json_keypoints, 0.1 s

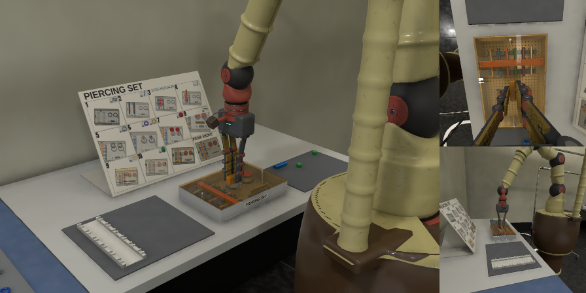R 498 42 62, 0 0 -100, 99 14 0, 13. Base. Camera -428 726 605, 77 -52 -37, -56 -83 2
{"arm": {"points": [497.7, 42.4, 181.6, 481.1, 39.6, 61.6, 514.2, 44.4, 61.6]}, "base": [0.0, 0.0, 0.000]}

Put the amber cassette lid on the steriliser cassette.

{"arm": {"points": [497.1, 42.2, 179.6, 473.6, 38.4, 59.6, 520.8, 45.2, 59.6]}}
